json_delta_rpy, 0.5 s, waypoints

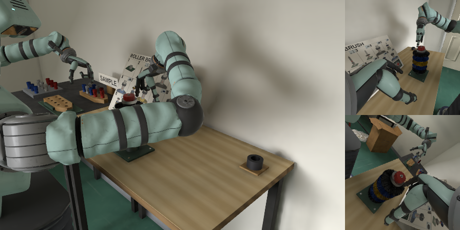R 523 -47 215, 0 0 -100, -11 99 0, 59, tips 13 -11 103, 12 86 105, 5 36 62. L 442 250 222, -36 -53 -77, -83 55 0, 41, tips 12 -2 104, 12 -76 106, 5 -37 62. Base. Camera -31 -765 537, 63 67 -39, 73 -68 0

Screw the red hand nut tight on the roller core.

{"right": {"position": {"x": -12.9, "y": 46.0, "z": -0.5}, "rotation": {"roll": -0.2, "pitch": -0.2, "yaw": 19.5}, "grip": 0.76, "thumb": {"thumb_x": -0.4, "thumb_y": -0.1, "thumb_z": 0.4}, "index": {"index_x": 0.6, "index_y": 3.0, "index_z": -0.9}, "middle": {"middle_x": 0.0, "middle_y": 0.0, "middle_z": 0.1}}, "left": {"position": {"x": 0.9, "y": 1.4, "z": -0.8}, "thumb": {"thumb_x": 0.1, "thumb_y": -0.6, "thumb_z": 0.0}, "index": {"index_x": 0.0, "index_y": -0.1, "index_z": 0.0}, "middle": {"middle_x": 0.0, "middle_y": 0.1, "middle_z": -0.6}}, "base": {"forward": 0.0, "left": 0.1, "turn_left": 0.0}}
